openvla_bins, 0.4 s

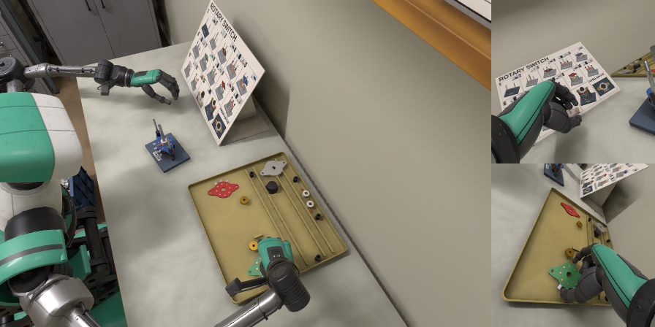R 49 255 777, -2 57 82, -12 -81 57, 41, tips 16 8 124, 15 85 125, 6 44 74, -10 41 66, -21 39 59. L -252 -221 1039, 63 57 53, -78 46 42, 20, tips 15 -30 124, 21 -64 125, 4 -65 125, -12 -65 122, -27 -67 109. Base. Camera 806, 2 -58 -82

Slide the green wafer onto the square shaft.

128 131 132 128 128 128 109 128 128 128 128 128 128 128 128 128 128 128 128 128 128 128 128 128 128 128 128 128 53 128 128 128 128 128 128 128 128 128 128 128 128 128 128 128 128 128 128
